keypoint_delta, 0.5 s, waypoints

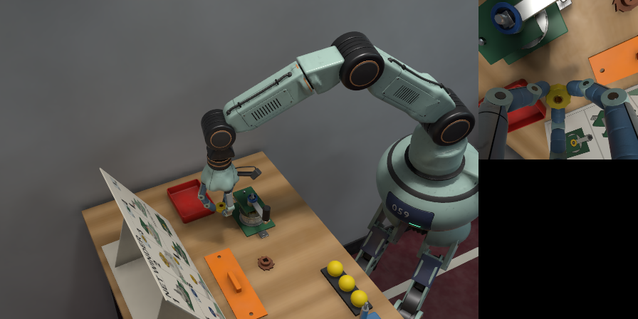R -50 1016 998, 0 100 -1, -51 0 -86, 24, tips 0 -20 146, 17 10 146, -17 10 146. Base. Camera 1118, 0 65 76, 100 0 0

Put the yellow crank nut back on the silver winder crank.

R538465524465501488537501511t500510496i487492493m513492493
